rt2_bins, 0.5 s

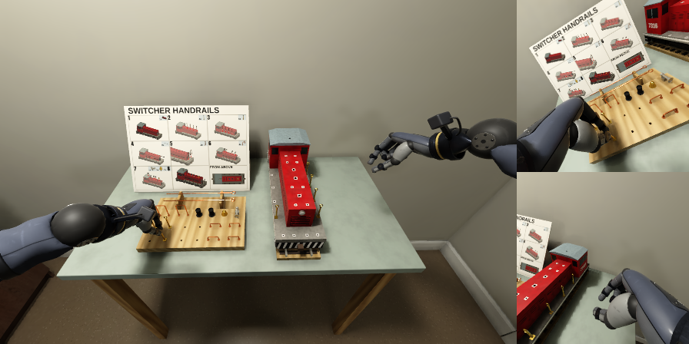R 580 -321 1013, 8 50 -86, 100 0 9, 4, tips 15 32 125, 16 60 125, 6 43 74, -10 40 66, -21 39 59. L 482 259 880, 6 -17 -98, -100 -7 -5, 0, tips 15 -39 124, 17 -51 126, 7 -44 67, -10 -41 59, -22 -40 54. Base. Camera 135 -2 1375, 76 -2 -65, -2 -100 0

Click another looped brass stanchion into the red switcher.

0 128 128 128 128 128 128 243 128 128 128 128 128 128 128 128 128 128 128 128 128 128 128 128 127 149 128 128 128 254 128 128 128 128 128 128 128 128 128 128 128 128 128 128 128 128 128 128
